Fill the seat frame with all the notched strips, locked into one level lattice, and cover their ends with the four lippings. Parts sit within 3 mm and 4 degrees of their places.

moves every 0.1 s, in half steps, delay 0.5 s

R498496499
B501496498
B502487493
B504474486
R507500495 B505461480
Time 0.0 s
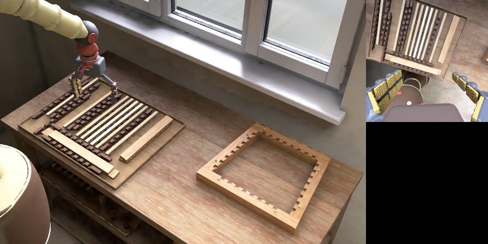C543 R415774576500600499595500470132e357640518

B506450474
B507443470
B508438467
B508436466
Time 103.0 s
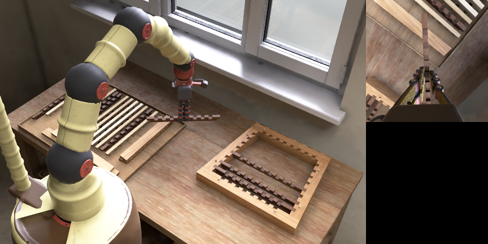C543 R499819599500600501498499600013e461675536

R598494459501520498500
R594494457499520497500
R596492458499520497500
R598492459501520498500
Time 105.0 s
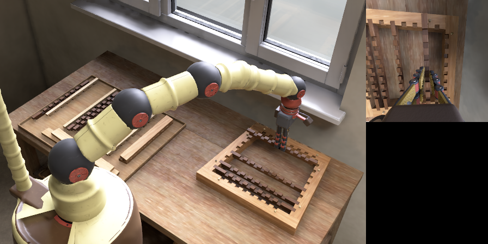C543 R591823562500600500560500580013e509708516

hold
hold
hold
hold
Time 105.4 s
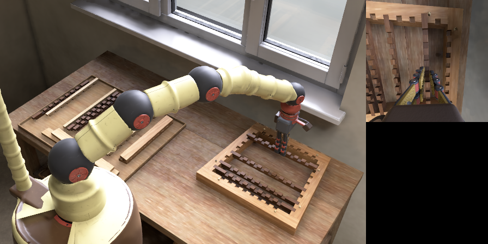C543 R592828562501600500560500580013e510712516

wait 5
R493494500
hold
hold
hold
hold
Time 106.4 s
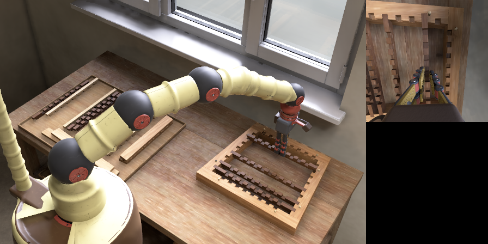C543 R591829562501600500560499580013e510712517

R498496499502502501500
R498498499
R499500497
R499504497
R498504499
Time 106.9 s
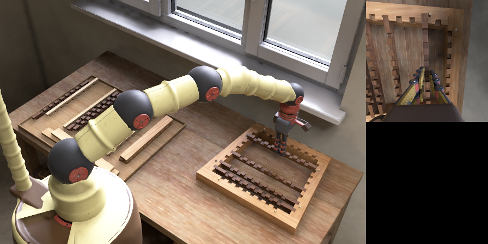C543 R591829562501600500560499580013e509712517

R497504501
R497500501
R497498498
R497496498
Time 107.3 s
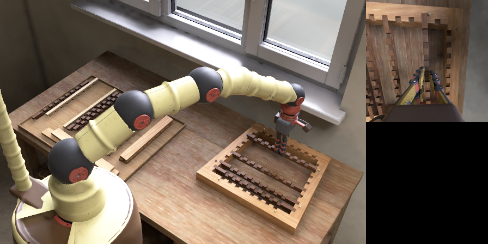C543 R591829562501600500561499579013e510712516

hold
hold
hold
hold
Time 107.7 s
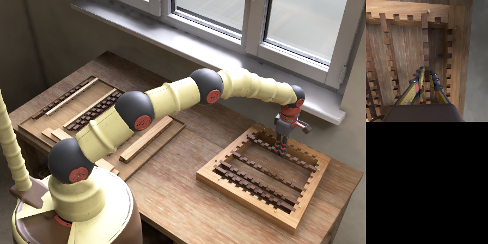C543 R591831562501600500561499579013e510714517

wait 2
R496498500
hold
R496500500
hold
R497498498
hold
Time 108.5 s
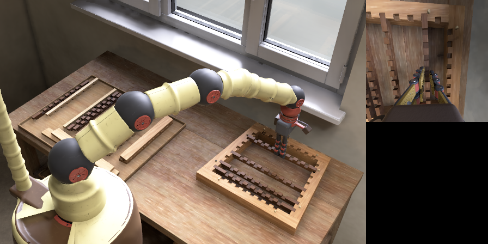C543 R591831562501600500561499579013e510714516

hold
R496496500
hold
hold
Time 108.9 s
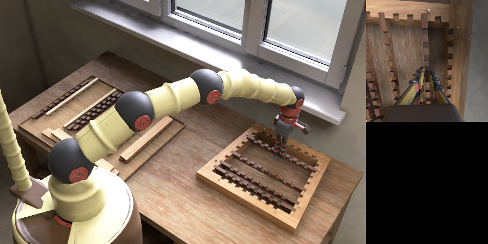C543 R591832562501600500561499579013e510714517

hold
R497498498
R497500498
R497502498
R498504499
R498504499
R497504498
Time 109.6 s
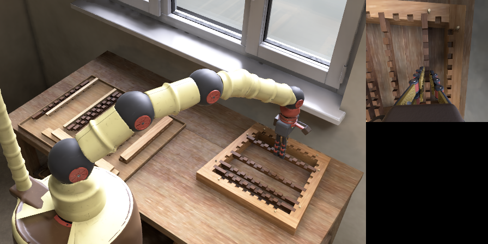C543 R591832562501600500561499579013e510714517

R497502498
hold
hold
hold
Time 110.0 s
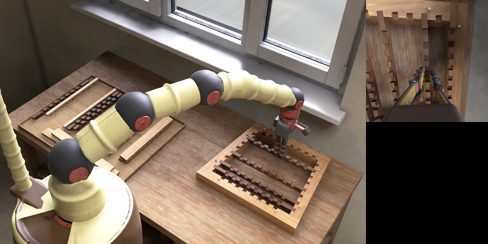C543 R591834562501600500561499579013e510715517

hold
hold
hold
hold
R496498500
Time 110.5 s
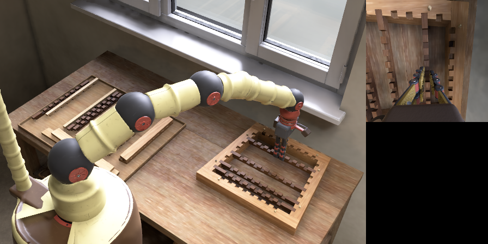C543 R591834562501600500561499579013e511716517

hold
hold
hold
hold
hold
R496498500500500500515
R496498500500500500507
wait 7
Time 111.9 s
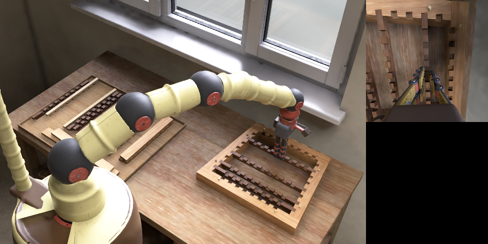C543 R591834562501600500561499579018e511716517

hold
R496486500
R494476499
R493458500500502500500
R488448500
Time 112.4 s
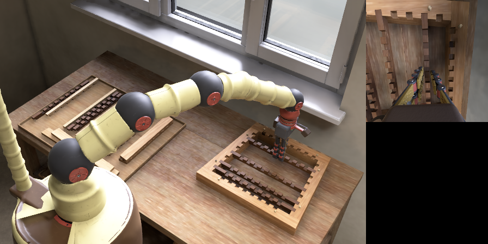C543 R591835562501600500561499579020e511716517

R472442509500504500500
R447448516500508500500
R423464525500514500500
R409478530500518500500
R400490532499518502500
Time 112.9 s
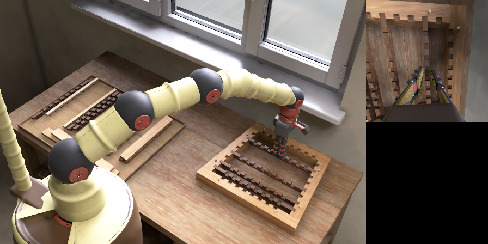C543 R591831562501600500561499579020e510713516

R402490533499518502500
R402492533499518502500
R401492535501518503500
R400494532501518503500
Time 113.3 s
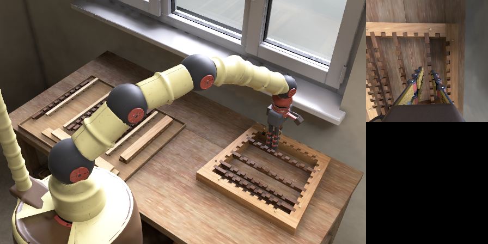C543 R581821565501600501566499575020e503699517

R401494531500518500500
R400494530500518500500
R398494533499518502500
R402496533501518503500
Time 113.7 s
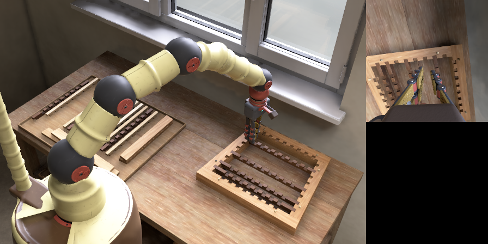C543 R561820573501600500575499566020e493689521

R405500533501518503500
R405502533501520503500
R402502533500520500500
R402498533500518500500
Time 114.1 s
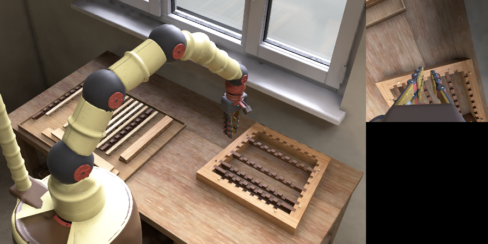C543 R540819580501600500584499555020e482681525

R401494535501518503500
R398492536501518503500
R397494535501518503500
R397494535500518500500
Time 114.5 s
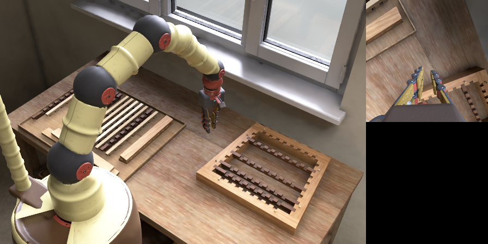C543 R519819588501600500590499543020e472677529

R399492534502518501500
R399496534501518503500
R402500533501518503500
R403500532501518503500
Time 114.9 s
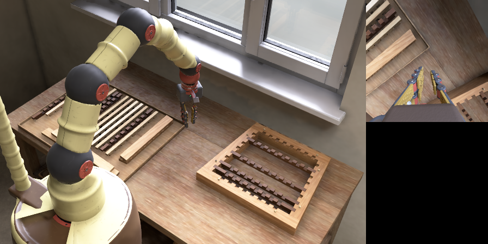C543 R498819596501600500595499530020e460674534

R403498532502518501500
R405498533502518501500
R406498531501518503500
R406498531499518502500
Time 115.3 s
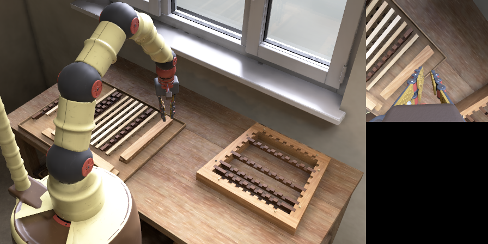C543 R476819605501600500599499517020e449672538

R404496530500518500500
R403494532502518501500
R404490534501518503500
R403490536501518503500
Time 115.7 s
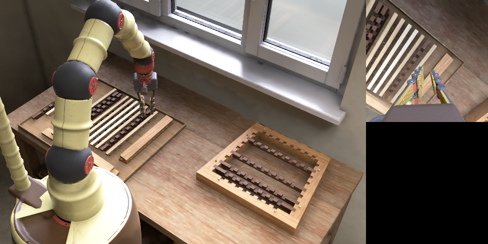C543 R455820612501600500600499503020e438672542

R404494534502518501500
R404494530502518501500
R403490527501518503500
R401492531501518503500
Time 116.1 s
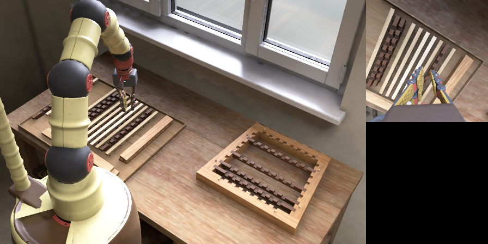C543 R435820620502600499599498489020e427674546

R399496534502518501500
R398500536502518501500
R399500534501518503500
R400500532501518503500
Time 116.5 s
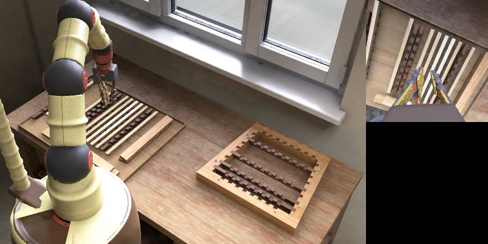C543 R415819628501600499597498476020e416676549

R402496529502518501500
R402492529502518501500
R406488531502518501500
R412490528502518501500
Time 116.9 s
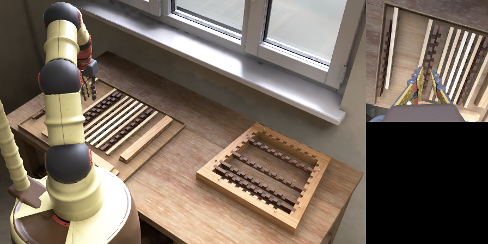C543 R393818636501600499593499463020e405681553

R419498525501516503500
R433514519501514503500
R451532513502510501500
R472544509502506501500
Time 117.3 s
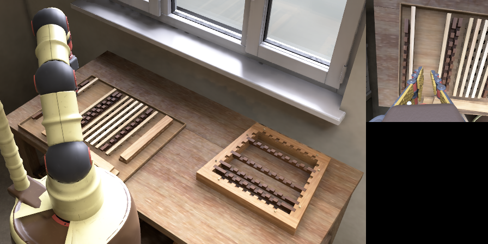C543 R372818643501600499587499451020e394688557

R488548505
R500542500
R504532498
R501520498
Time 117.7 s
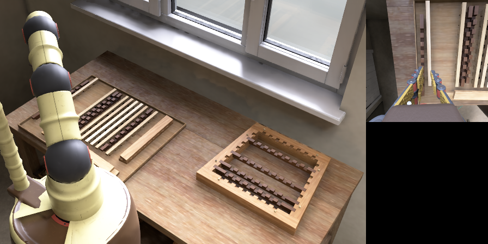C543 R355819649501600499580499441020e385697560

R499514497
R499506497
hold
hold
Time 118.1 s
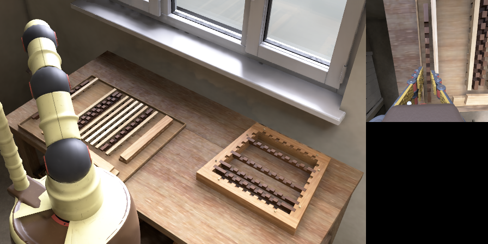C543 R351830651501600499579499438020e382706563

hold
hold
hold
hold
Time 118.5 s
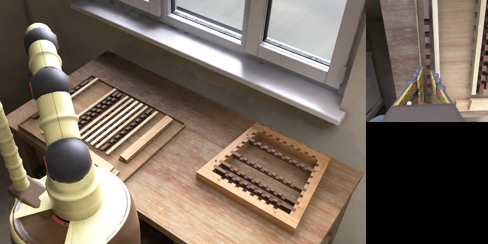C543 R351834651500600500579500439020e382708564

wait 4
R503494495
R505494496
hold
R502496497
hold
hold
R499498497
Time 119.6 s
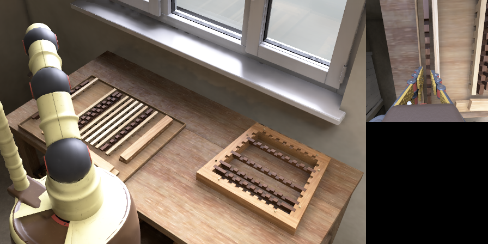C543 R352834651500600500579500439020e382708563

R502500497
R502504497
R500506496
R500506496
R501506494
R501506494
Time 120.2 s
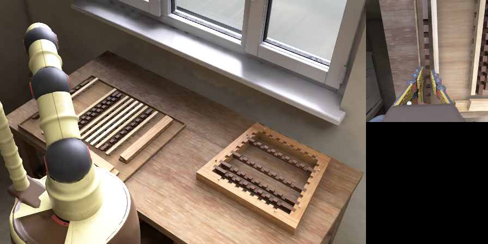C543 R352834651500600500579500439020e382708563

R500506496
R499504497
R499504497
hold
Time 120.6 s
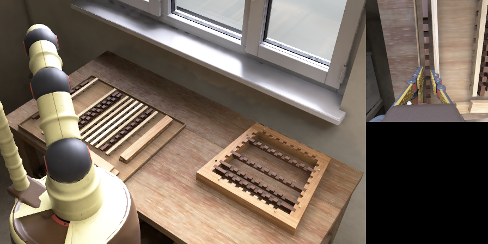C543 R352836651500600500579500439020e382709564

hold
hold
hold
hold
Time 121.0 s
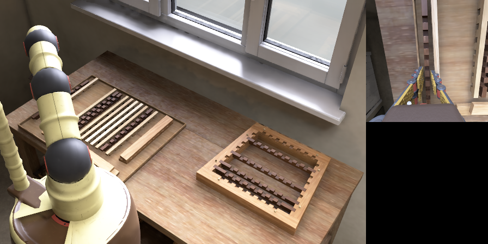C543 R352838650500600499579499439020e382710564

hold
hold
R502496497500500500489
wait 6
R499496497500500500496
